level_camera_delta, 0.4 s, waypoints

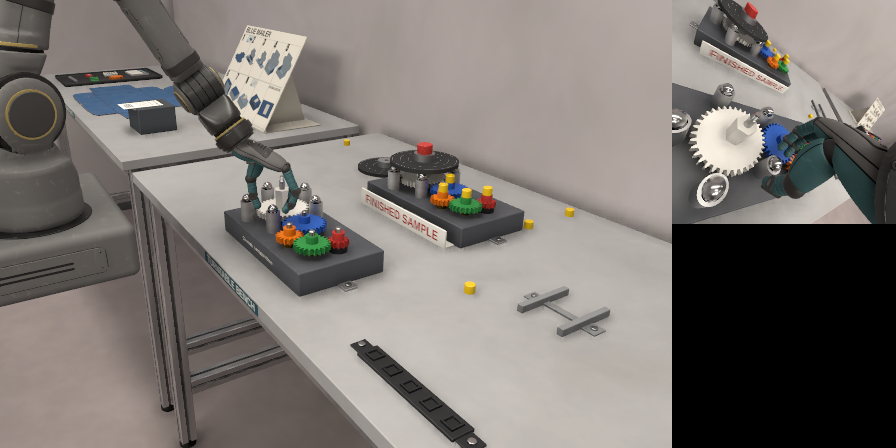R -106 368 939, 0 100 0, 99 0 -17, 38, tips 12 14 104, 17 64 105, 3 64 105. Base. Camera 457, 0 40 92, 100 0 0

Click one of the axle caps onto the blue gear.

R525464493500500500501t500500500i500502500m500500500 B500500500
